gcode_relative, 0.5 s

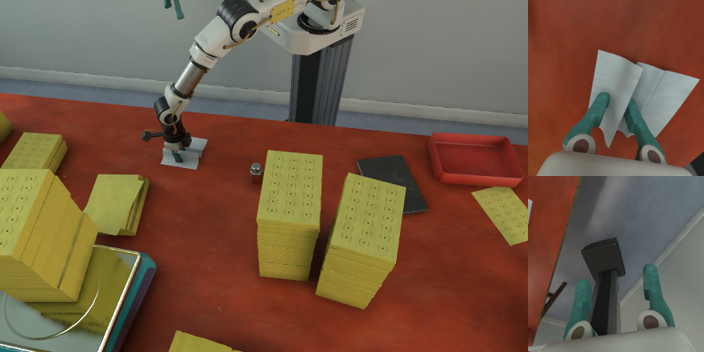R 340 -222 1036, 0 0 -100, 0 -100 0, 72. L 562 124 777, 0 0 -100, -74 -68 0, 18. Camera 796 901 1693, -35 -48 -80, -80 60 -1

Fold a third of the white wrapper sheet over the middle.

T2 G91 G1 X0.1 Y0.2 Z5.3 A0.0 B0.0 C0.0 S6.3
